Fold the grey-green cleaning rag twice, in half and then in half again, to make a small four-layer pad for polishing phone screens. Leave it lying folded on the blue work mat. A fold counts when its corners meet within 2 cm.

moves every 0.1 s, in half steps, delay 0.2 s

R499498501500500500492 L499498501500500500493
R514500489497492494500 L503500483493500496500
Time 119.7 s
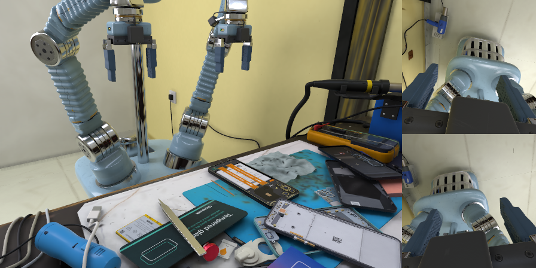C521 R459534434500600500418500443094e398516466 L527534477500600500418500443094e521515546

R538504470495478486487 L508506456485500490485
R555508456493468481500 L512510437479498484500
R561510451492466480493 L513512430478498482493
R562510452491466479500 L514510431475498482500
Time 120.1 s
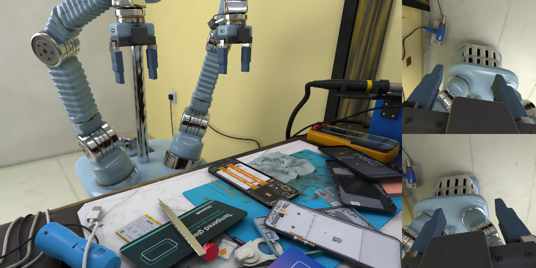C521 R465535429507600498426504433079e401516464 L528535469506599492418500443079e520515544

R561508453491466479492 L514510431475498482492
R561508453491466479500 L513510432475500482500
R561508451491466479493 L512510431475500482493
R559508452491468479500 L512508431475498482500
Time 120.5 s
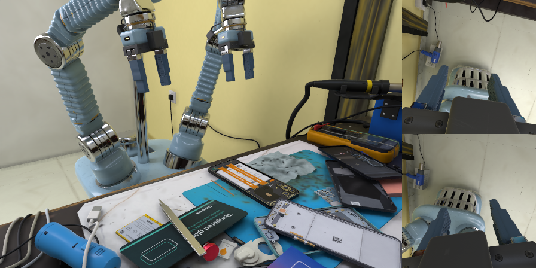C521 R478538419522597496445509417064e405517459 L531538455518595476419501442064e520515542

R559508452491466479492 L513508430474498481492
R562508452492466477500 L513510430474500481500
R562510452492466477492 L514512431475500482492
R562512452491466479500 L513512430474498484500
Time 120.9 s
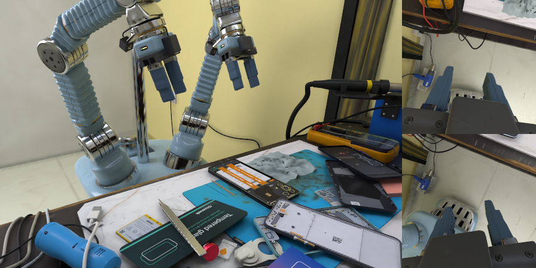C521 R489540410535594497465510407049e409519454 L534541442529588463419501441049e520515540

R561516451491466479492 L513516430474498484492
R562520449491466479500 L513522427474500481500
R562524449492468477491 L516526427474500481491
R564530451492468477500 L516530427475498482500
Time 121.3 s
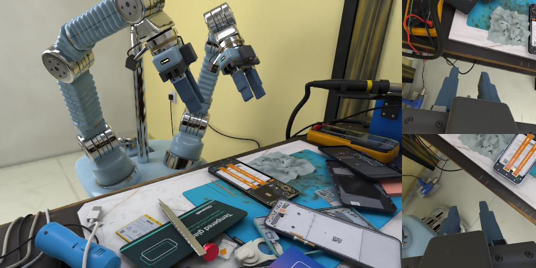C521 R502543399549587503491508401033e416523445 L537544427539576449420501440033e519515536

R565536449491466479491 L515536425475498482491
R566542448491466479500 L513542424475500482500
R566544448491468479500 L513544424475500482500
R551534460493476484500 L510532444481500485500
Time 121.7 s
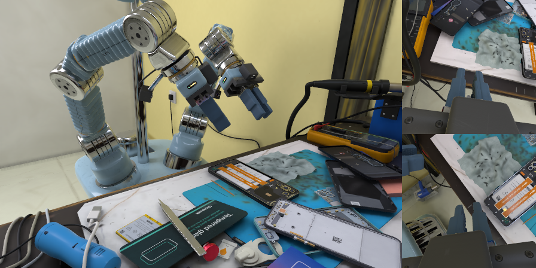C521 R515550389559580512516502401015e425531434 L540552411549561438421501439015e519516529

R525514482497488491500 L503514475
L500498497496500498500
hold
hold
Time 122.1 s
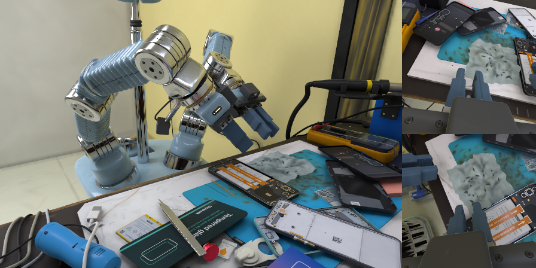C521 R524556382564574518530497405015e435542425 L542558402553550432421500439015e517518521

hold
hold
R498496504 L500496503
R498494504 L501494504
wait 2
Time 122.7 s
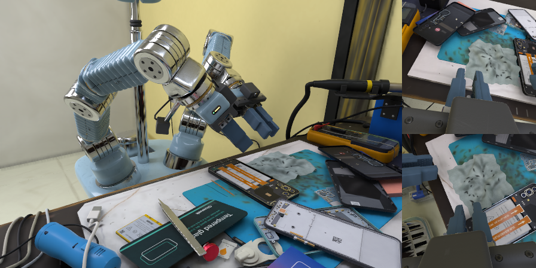C521 R524556382564574518530497405015e435542425 L542557402553550432421500439015e517518521

R500496503
hold
R503498503 L501498499499500499500
R510512504500498503500 L509504489489500491500
R520524506501496504500 L516512479481500485500
R521530508503496506500 L518518478478500482500
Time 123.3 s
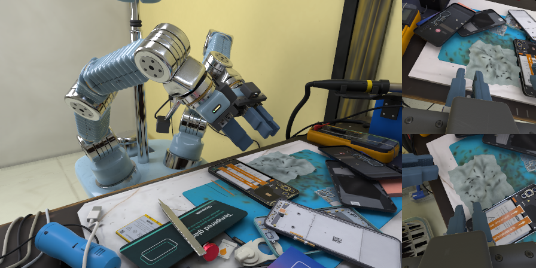C521 R525557382564575518530497405015e436543425 L543558401554547430421500439015e517518521

R518528508501496504500 L516520482479500484500
R511524506500496503500 L507520490483500488500
R503520503 L500516497487500493500
L499508501
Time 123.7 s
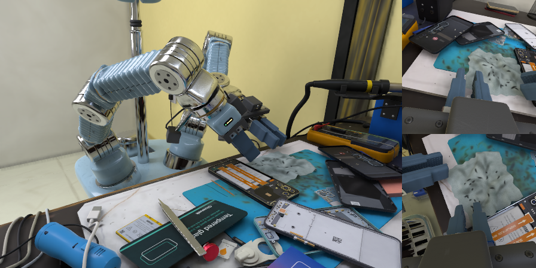C521 R528563383561577521533499406015e440545424 L546562397558531425421500439015e516519517

hold
R500498503501500501500
hold
hold
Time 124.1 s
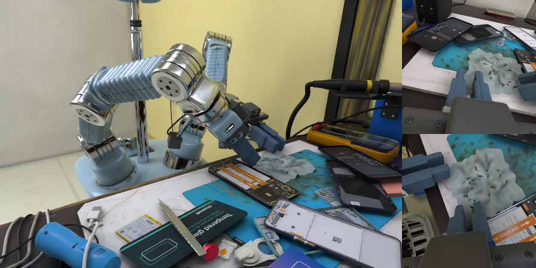C521 R528565383561577521534499406015e439545424 L546563397559527424421500439015e516519516

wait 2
R499500501
R499502501500500500485 L500502503501500499485
L500504503
L501504501
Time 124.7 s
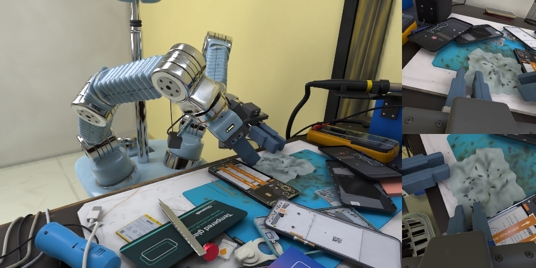C521 R528565383561577521534500406009e439545424 L546563397559527424421500439007e516519516

hold
R501500501 L504502502503500503500
R501492501499500499500 L506494500512498510500
R501482501499502499500 L506484497524498516500
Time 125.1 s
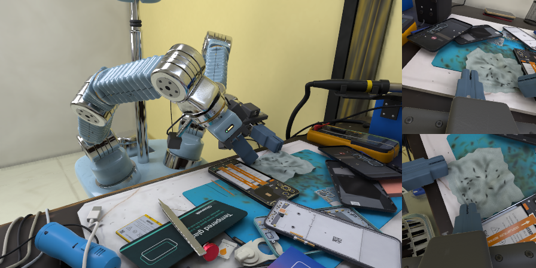C521 R528565383561577522534500406001e439546424 L546563397559527424421500439001e516519516

R501472501499504496500 L502474496528500521500
R503470503499504496500 L500472497525500520500
R500480503 L499482499515502513500
hold
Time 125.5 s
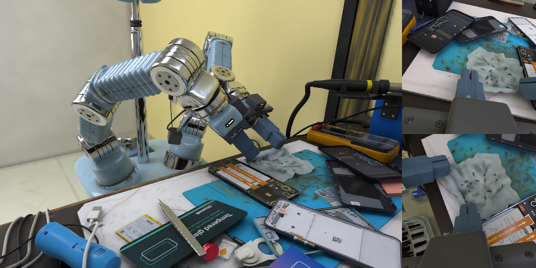C521 R529561383563575520532499405001e439545425 L547560396555545430421500438001e516519516

L500496503501500501500
hold
hold
hold
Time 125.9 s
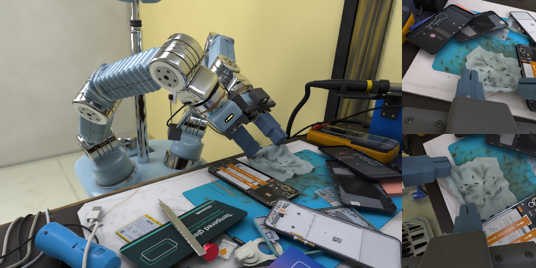C521 R529560383563575520531498405001e439544425 L546559396553550432421500439001e517520515

R503476494496506493500 L507478493510500507500
R506458486493514487500 L513460482522498518500
R510456482493516487500 L518460472529500522500
R515472478493512487500 L518476467529502522500
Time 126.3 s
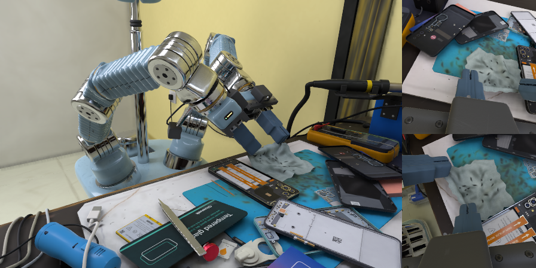C521 R529557382566573516529496404001e439544425 L548557394551555434421500438001e518520514

R521486469495512486500 L524488461524502519500
R522494462495514486500 L525496457517500515500
R524506461495512489500 L527510458
R522516465496508490500 L526520461497500497500
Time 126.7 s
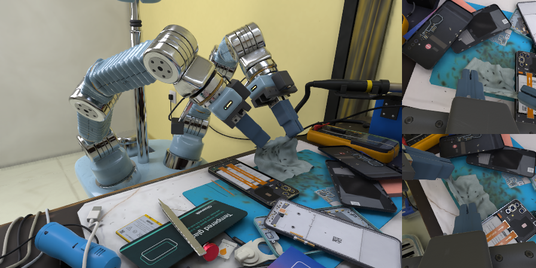C521 R533553375575566506517489402001e438543426 L552553386540575448421500439001e520534492

R521524472496506493500 L524522464492500491500
R518524475496506493500 L519522468490500493500
R516524479497504494500 L516522474492500494500
R513522482499504496500 L515522481
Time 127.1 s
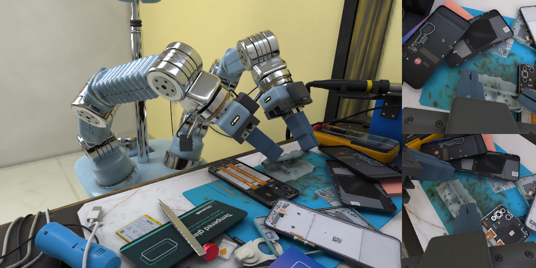C521 R538557369578562500512486402001e439546423 L557558378542573446421500439001e520540485

R506512489 L509514489497500497500
L503502497
hold
hold
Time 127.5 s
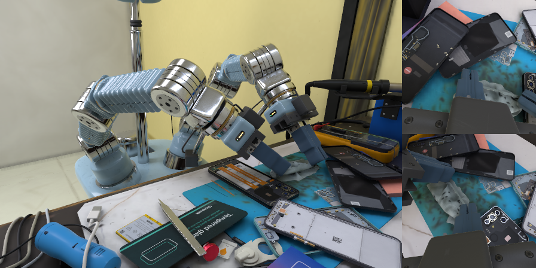C521 R539561366580561499510485402001e440548422 L559562375544571444421500439001e521542484

hold
R501496501499500499500 L508496500497500500500
R503496500 L517496498496500498500
R501498499 L514498498
hold
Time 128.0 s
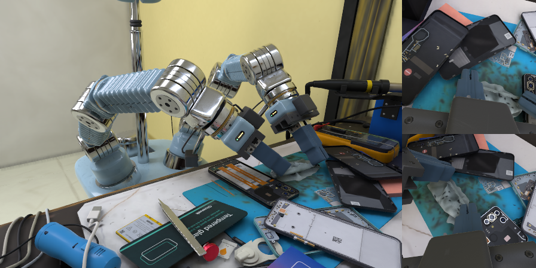C521 R540561366580560499510485402001e440549422 L561561374544569443421500439001e521542484

hold
R500496503
L500496503
hold
R499496501500502500512 L500496503500500500512
hold
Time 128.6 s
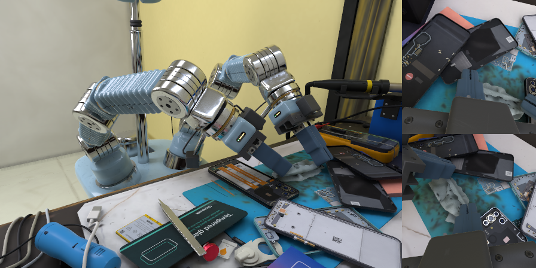C521 R540561365580560499510485402001e440549422 L561561374544569443421500439001e522543484

hold
hold
R503492497497502497500 L503492497496500496500
R509480489495506491500 L510482488489500491500
R496466493496506493500 L504470499492500494507
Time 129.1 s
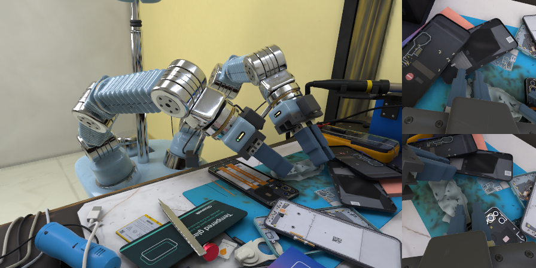C521 R540561365580560498509485402013e440549422 L562561374544569443421500439013e522543484

R463456510497502500503 L487464524503500503500
R430452525498498507506 L474466539510500507505
R410456533500494514500 L477480533510500507500
R406466534501492518504 L488494520507500504500
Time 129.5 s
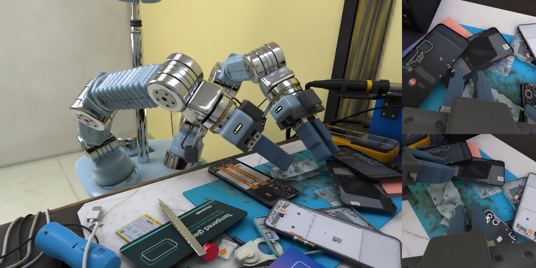C521 R536554365581558494506482402020e433543424 L561556375545567441421500439022e520540485

R403470537501492518500 L494498511504500504500
R400474537501492518506 L496498507
R397476537501490518500 L500498506
R400478537501490518505
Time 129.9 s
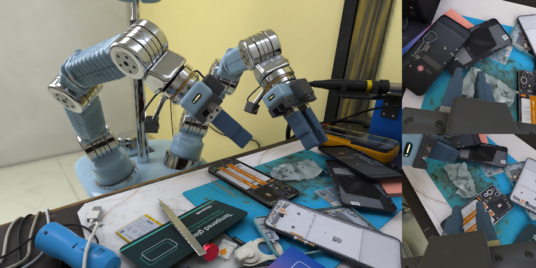C521 R519548371575566497511483402023e424536428 L558554379543571444421500439022e520540486

R400478537501492518500 L500498503
R400478537499492520505
R400478537499490520500 L500498503501500501500
R400478537501490518506
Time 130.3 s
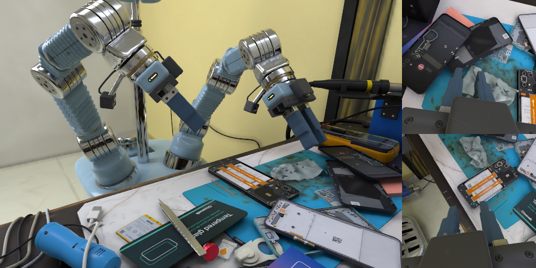C521 R498544377567574501519485403034e412530435 L558555379543571444421500439022e520539486

R400478537501492518500 L500498503
R400478537501492518505 L498498504
R400478537501490518500
R420484529500492514500
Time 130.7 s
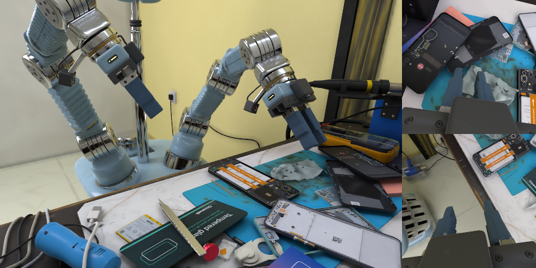C521 R475539385556583504526487404050e402524445 L558555379542572445421500439022e520540486

R459490517
hold
hold
R500496503501500501500
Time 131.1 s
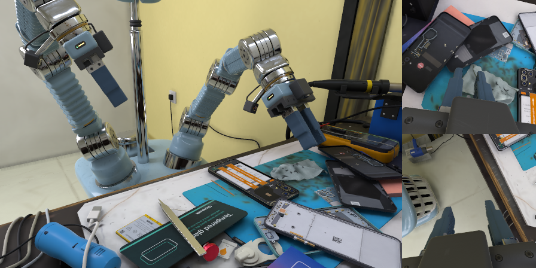C521 R462537390549587506531489406050e399522449 L558555379542572445421500439022e520540486

R500496503
hold
L501498501499498499497
L502506487496494496500
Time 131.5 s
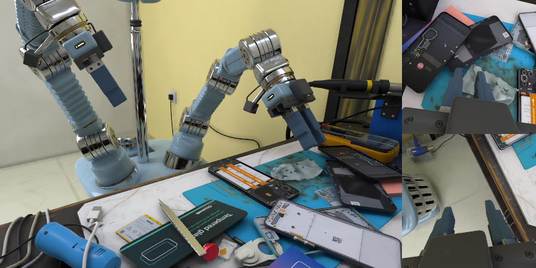C521 R462537390549587507531490405050e400522448 L558555379542572445421500439022e520540486

L501516472492490491500
L501522466489490491500
L501522472490492493500
L503522483494494497500
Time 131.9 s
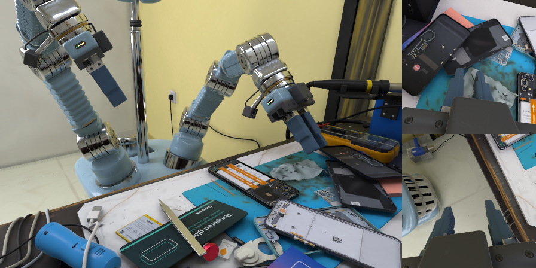C521 R462537390548587507531490405050e400522448 L558557376547569445423500436019e519541484

L503520492
L504510499500500500500
L501502501
hold
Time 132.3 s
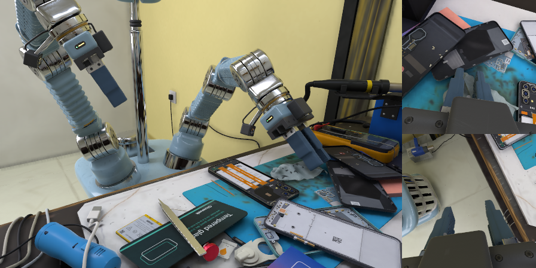C521 R462537390548587507531490405050e400522448 L559562371551565444426500432019e517544481

hold
hold
L500498503500500500481
hold
hold
